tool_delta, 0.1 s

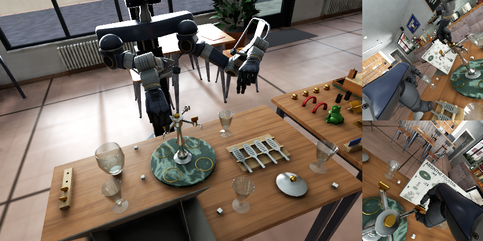R -107 495 624, 2 100 -8, 27 -8 -96, 13, tips 15 27 124, 16 66 125, 6 44 70, -10 40 63, -22 40 57. L 205 483 807, -23 86 -45, 40 50 77, 48, tips 15 -4 124, 15 -89 125, 6 -43 74, -10 -40 66, -21 -39 59. Base. Camera 765, -6 61 79, 99 10 0

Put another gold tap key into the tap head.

R500500491t500499500i500500500m500500502r500500502l500500501 L500500500500500500499t500500500m500500500r500500500l500500500
